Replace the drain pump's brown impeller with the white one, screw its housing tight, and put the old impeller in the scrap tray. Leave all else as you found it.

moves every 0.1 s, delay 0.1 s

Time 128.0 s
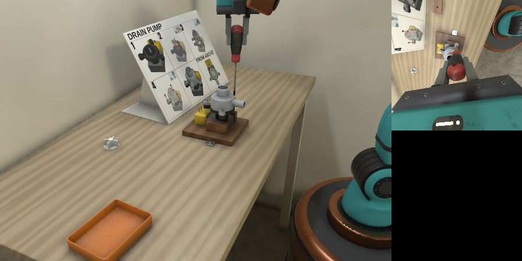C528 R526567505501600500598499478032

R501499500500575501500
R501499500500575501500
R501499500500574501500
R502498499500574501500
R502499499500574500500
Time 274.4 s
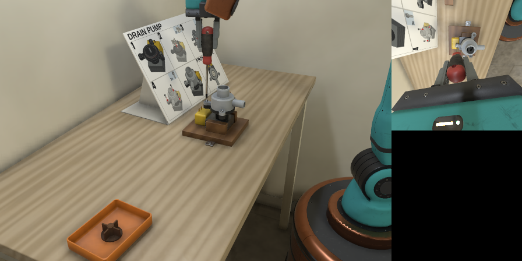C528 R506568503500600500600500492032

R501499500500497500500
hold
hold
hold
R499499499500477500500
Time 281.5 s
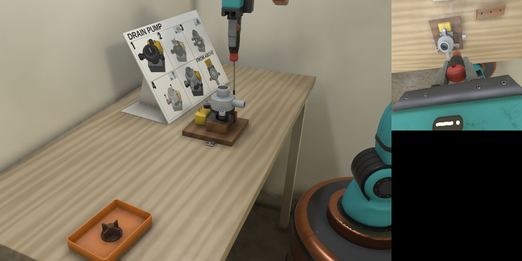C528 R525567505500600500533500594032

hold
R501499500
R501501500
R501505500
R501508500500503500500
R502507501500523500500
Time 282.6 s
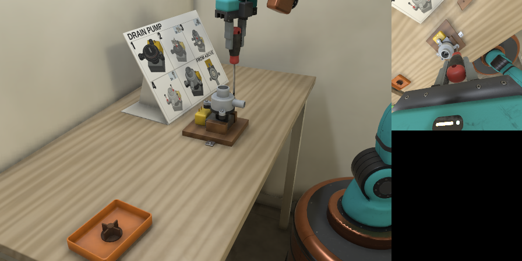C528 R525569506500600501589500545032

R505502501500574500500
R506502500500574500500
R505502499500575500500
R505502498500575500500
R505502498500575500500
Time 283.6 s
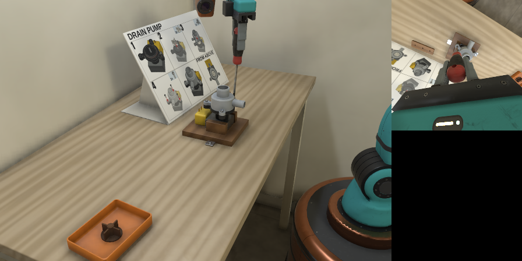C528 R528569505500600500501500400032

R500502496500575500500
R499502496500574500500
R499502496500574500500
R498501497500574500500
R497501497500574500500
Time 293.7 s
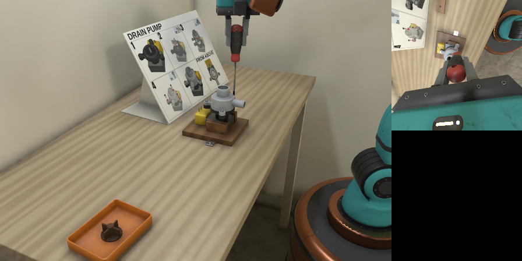C528 R526568506500600500598500521032

R498502498500441500500
R499505498500462500500
R501506500501496500500
R503505501501530500500
R504502502500555500500
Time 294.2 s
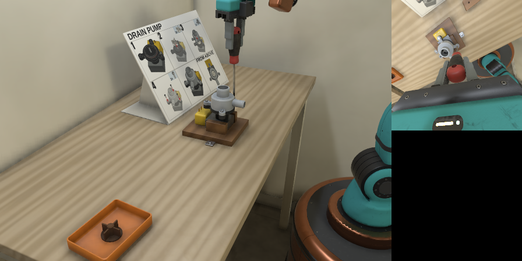C528 R525569506500600500573500569032

R505501502500568500500
R505501502500573500500
R505501501500575500500
R506501500500576500500
R506501499500576500500
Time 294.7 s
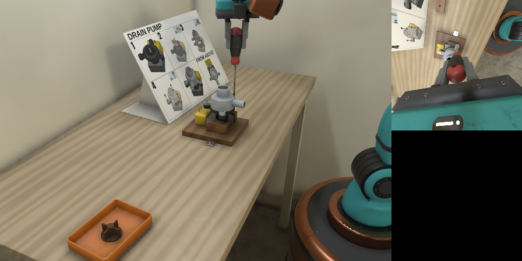C528 R526570506500600500599500485032

R505501498500575500500
R505501497500575500500
R504501496500575500500
R503501496500575500500
R503501495500575500500
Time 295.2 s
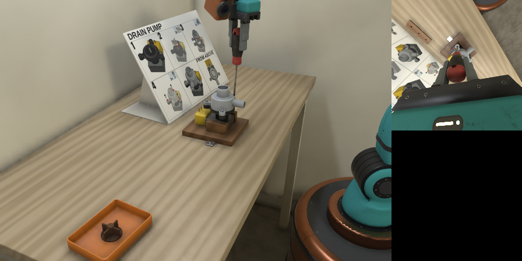C528 R528570505500600500538500408032

R502501495500575500500
R501501495500575500500
R500501496500575500500
R499501496500576500500
R498501497500576500500
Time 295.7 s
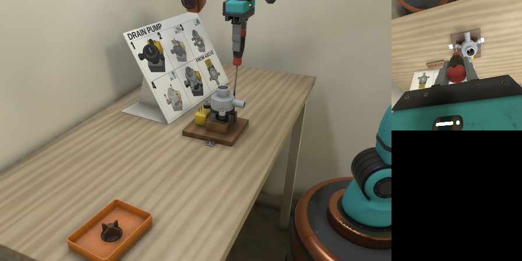C528 R528570504500600500442500419032

R498501497500576500500
R497501498500575500500
R497501499500575500500
R496501500500575500500
R496501501500575500500
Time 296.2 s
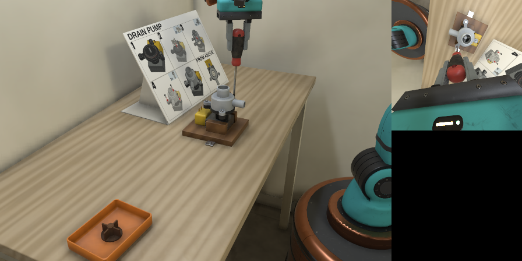C528 R526570503500600500400500507032

R497501501500575500500
R498499502500565500500
R499495501500544500500
R500492500500512500500
R501491499500477500500
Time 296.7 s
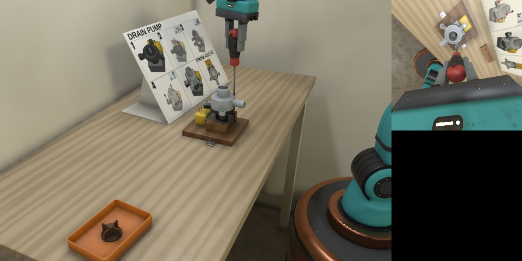C528 R525569503500600500440500580032

R503494498500450500500
R504497498500434500500
R505498499500428500500
R506498500500426501500
R506498501500426501500
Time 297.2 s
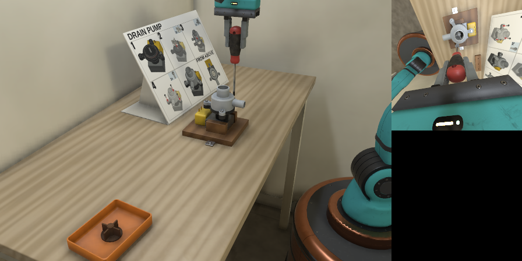C528 R526568503501600500402501522032

R506499501500426501500
R505499502500426500500
R504499503500426500500
R504498503499425500500
R503498504499425500500
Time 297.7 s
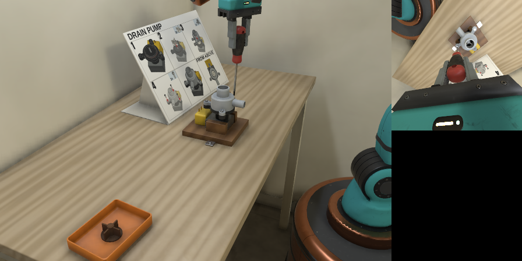C528 R527568503500600501430501429032

R503498504499425500500
R502499504500426500500
R501499504500426500500
R500499504500426500500
R498498504499426500500
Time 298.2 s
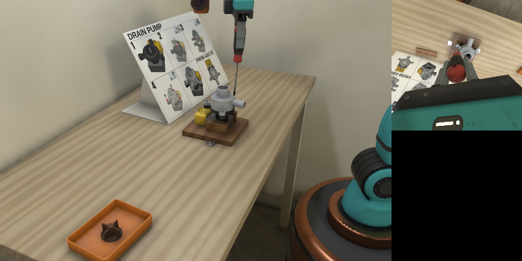C528 R528568505500600501524501403032

R498498503499426500500
R497499502500426499500
R497499502500426500500
R497499501500439499500
R499499501500461500500
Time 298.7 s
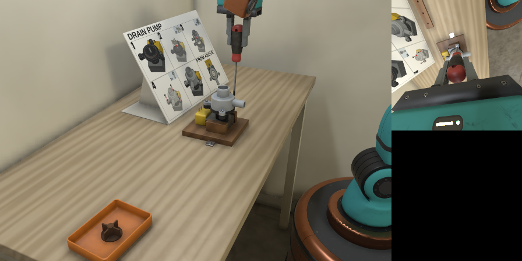C528 R527568506499600500595501469032

hold
hold
R501499500
hold
hold
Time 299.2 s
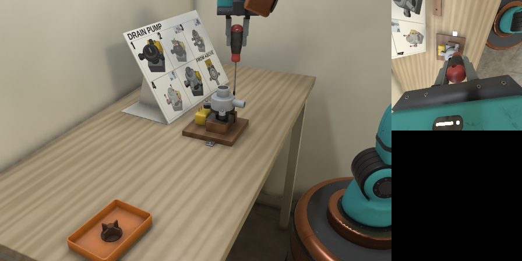C528 R526568506500600500600500493032

R500499499500486500500
R499499499500464500500
R497499498500443500500
R497500498501431500500
R497502498501434499500
R499505498501453499500
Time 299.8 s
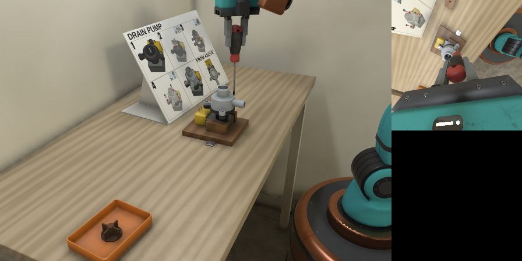C528 R525568506499600500587501549032

R501507499500482499500
R502505500500518500500
R504502501500546500500
R504501502500564500500
R505501502500572500500
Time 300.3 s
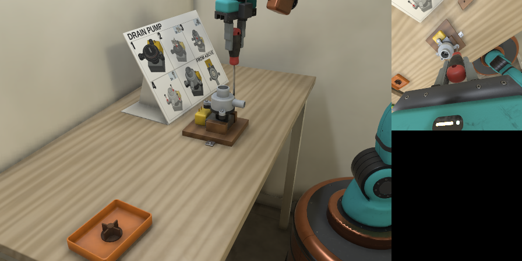C528 R525570506500600501587500550032

R505501501500574500500
R505501500500575500500
R505501499500575500500
R505501498500575500500
R505501497500575500500
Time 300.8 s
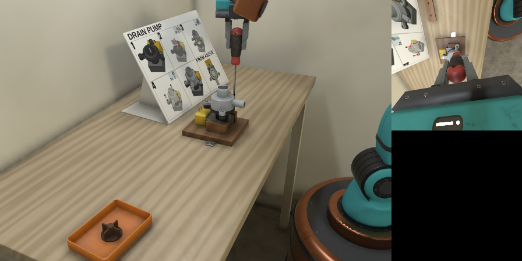C528 R527570506501600501589500454032

R505501497500575500500
R504501496500576500500
R503501496500576500500
R502501495500575500500
R501501495500575500500
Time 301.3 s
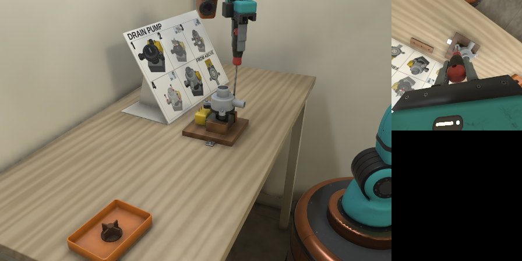C528 R528570505500600500507500400032

R501501495500575500500
R500501496500575500500
R499501496500575500500
R498501497500575500500
R497501497500576500500
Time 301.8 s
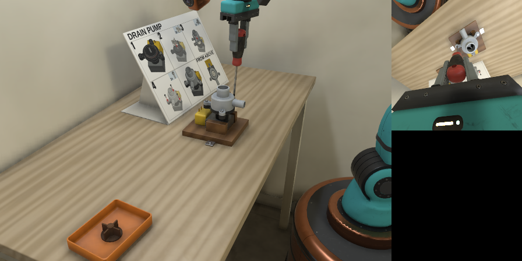C528 R527570503500600500419500442032

R497501498500576500500
R497501499500576500500
R497501500499575500500
R497501501499575500500
R497500502499571500500
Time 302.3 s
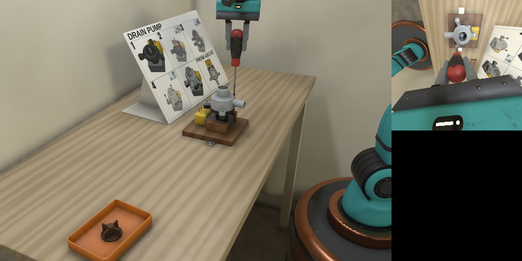C528 R526570503500600500408500539032

R498496501499553500500
R499492501500527500500
R501491499500490500500
R503492499500459500500
R504496498500439500500
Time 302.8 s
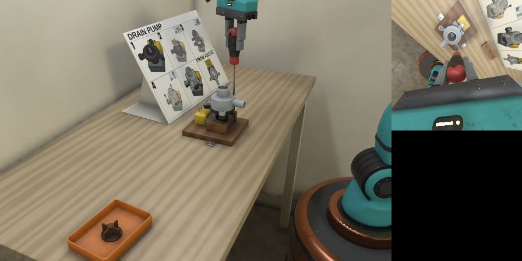C528 R525568503500600500434500575032

R505498499500430500500
R505499499500427500500
R505499500500426500500
R505499501499426500500
R505499502499426501500
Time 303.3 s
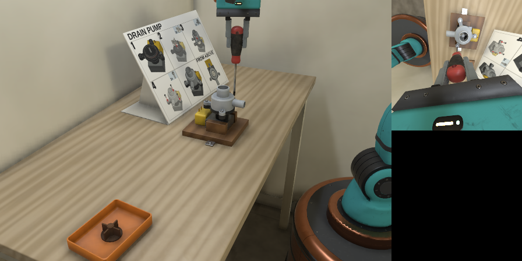C528 R526568503501600500401501490032

R505499502499425501500
R504499503499425501500
R503499503500425500500
R502498504500426500500
R502498504500426500500
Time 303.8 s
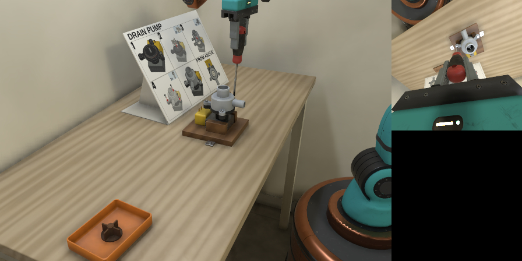C528 R528568504501600500457500410032

R501498504499426500500
R500499504499425500500
R499499504499425500500
R498499503500425500500
R498498502500426500500
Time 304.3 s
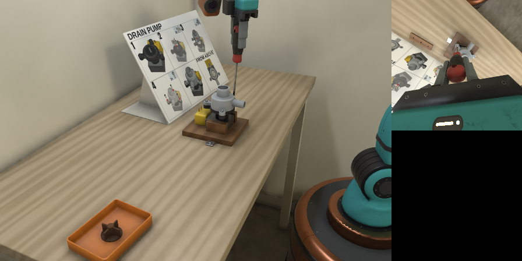C528 R527568505500600500554500416032

R498499502500426500500
R498499501500433499500
R499499501500453499500
R499499500500474499500
hold
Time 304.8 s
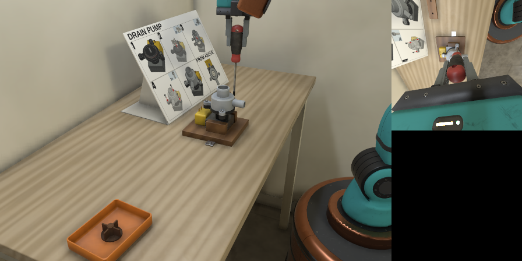C528 R526568506500600500599500488032

hold
hold
hold
R500499500500478500500
R499499500500455500500
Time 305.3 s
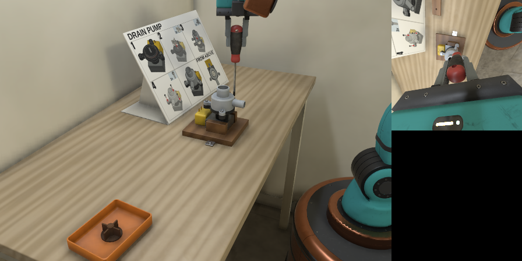C528 R526568506500600500600500497032

R498499500500435500500
R497500499500429500500
R498503499500441500500
R499506499500462500500
R501507500500496500500
